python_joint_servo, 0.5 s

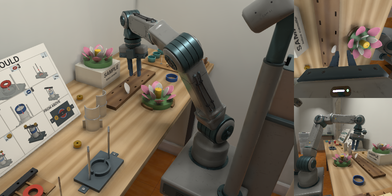R joints 113 -32 83 100 28 93 43, 442 -3 115, -15 3 -99, -96 -23 14, 24. Torso joints 260. Camera -120 901 649, 41 -75 -52, -86 -51 6
arm.servo_j([1.964, -0.557, 1.457, 1.745, 0.496, 1.619, 0.758])
arm.gripper.move(0.024)
torso.move(0.260)

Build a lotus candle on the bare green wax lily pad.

arm.servo_j([2.145, -0.725, 1.623, 1.642, 0.566, 1.686, 0.903])
